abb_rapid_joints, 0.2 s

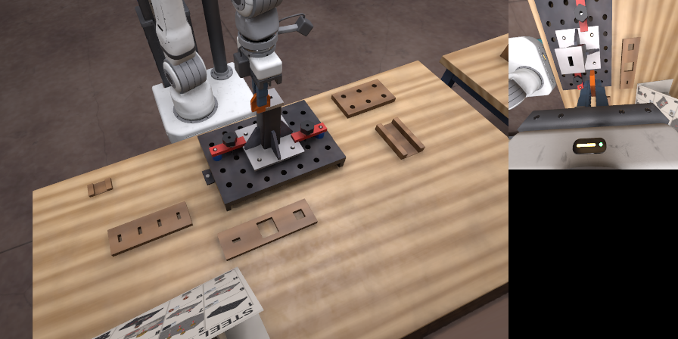R joints -15 -1 97 -1 84 105, 454 102 1064, 1 -1 -100, 100 -1 1, 8. Torso joints 318. Base. Camera 909 -76 1522, -53 17 -83, 38 92 -5
MoveAbsJ [-14.9,-0.6,96.7,-0.6,83.6,105.4], vmax, fine, tool0;
g_MoveTo 7.7;
Set_torso [318.3];
Set_base [0.0,0.0,0.0];

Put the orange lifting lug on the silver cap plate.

MoveAbsJ [-19.9,-3.4,97.0,-0.1,86.5,109.8], vmax, fine, tool0;
g_MoveTo 0.1;
